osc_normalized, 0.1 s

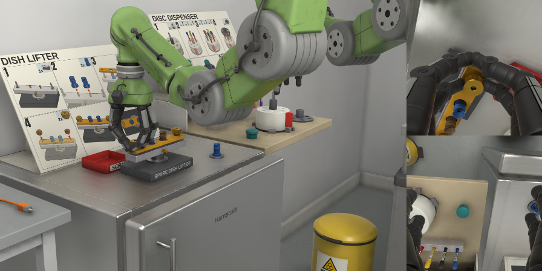R 354 -394 173, 0 0 -100, 0 100 0, 126, tips 18 -74 147, 18 74 147, -18 74 147, -18 -74 147. L 517 47 88, 1 0 -100, 95 30 1, 0, tips 19 2 145, 18 -7 146, -18 -17 146, -18 16 146. Base. Camera -214 927 422, 51 -82 -27, -85 -53 1

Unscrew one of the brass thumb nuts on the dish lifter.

[0.000, 0.000, 0.000, 0.000, 0.000, 0.000, -1.00, 0.000, 0.000, 0.000, 0.000, 0.000, 0.000, 0.000, 0.000, 0.000, 0.000, 0.000, 0.000, -0.016, -0.003, 0.001, -0.006, 0.016, 0.187, 1.00, 0.000, 0.000, 0.000, 0.000, 0.000, 0.000, 0.000, 0.000, 0.000, 0.000, 0.000, 0.000, 0.000, 0.000, 0.000]
